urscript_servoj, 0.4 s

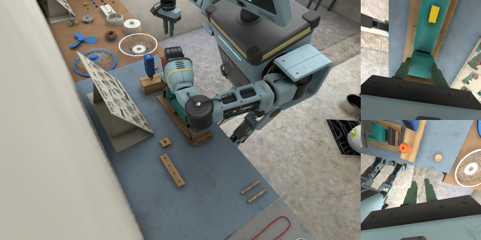R joints 128 82 -78 141 113 -104 28, 289 -326 269, 0 0 -100, 57 -82 0, 20. L joints 100 -3 -88 97 -103 95 19, 354 -104 95, 0 0 -100, 99 15 0, 50. Torso joints 429. Base. Camera 633 588 861, -25 -54 -81, -92 39 3
servoj([2.2415, 1.4225, -1.3534, 2.4663, 1.9684, -1.8225, 0.4944]) # right
rq_move(208) # right
servoj([1.7518, -0.0594, -1.5344, 1.6975, -1.8012, 1.6542, 0.3229]) # left
rq_move(139) # left
set_torso([0.429])
set_base([0.000, 0.000, 0.0000])

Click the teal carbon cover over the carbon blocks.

servoj([1.7406, -0.0584, -1.5476, 1.6898, -1.8149, 1.6411, 0.3160]) # left
rq_move(157) # left
